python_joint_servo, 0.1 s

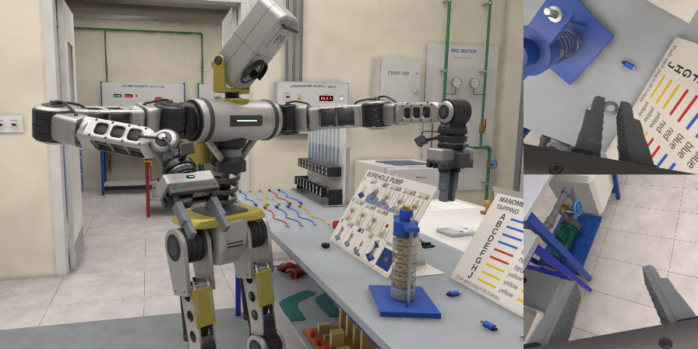R joints 75 90 -86 128 47 -48 -126, 454 -360 257, 72 1 -69, 1 -100 0, 65. L joints 94 24 -94 44 95 -93 6, 601 251 270, -3 0 -100, 22 97 0, 15. Torso joints 478. Base. Camera 1182 -833 476, -76 63 -13, 64 77 1
right.servo_j([1.316, 1.577, -1.508, 2.230, 0.825, -0.836, -2.195])
right.gripper.move(0.065)
left.servo_j([1.645, 0.425, -1.640, 0.764, 1.652, -1.620, 0.110])
left.gripper.move(0.015)
torso.move(0.478)
base.move(0.000, 0.000, 0.000)

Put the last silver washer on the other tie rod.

right.servo_j([1.316, 1.578, -1.508, 2.230, 0.824, -0.836, -2.195])
left.servo_j([1.629, 0.286, -1.617, 0.675, 1.635, -1.629, 0.107])
left.gripper.move(0.013)
